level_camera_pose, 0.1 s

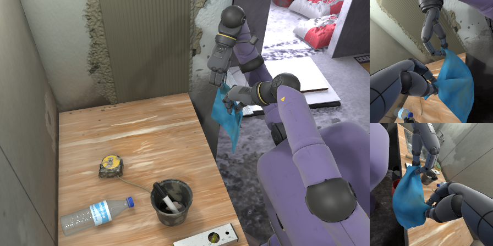R 112 696 880, 0 100 1, -50 1 -86, 0, tips 16 37 106, 26 51 106, 7 51 106. L 148 697 755, -17 98 11, 81 20 -55, 0, tips 17 -36 107, 26 -50 108, 7 -50 108. Camera 933, 0 71 71, 100 0 0
R528674470500600501450501414000t500500500i500500500m500500500 L537674439483598511581520445000t500500500i500500500m500500500

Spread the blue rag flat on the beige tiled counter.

Rt505532481i500479488m500488495 Lt505463480i500524486m500516493
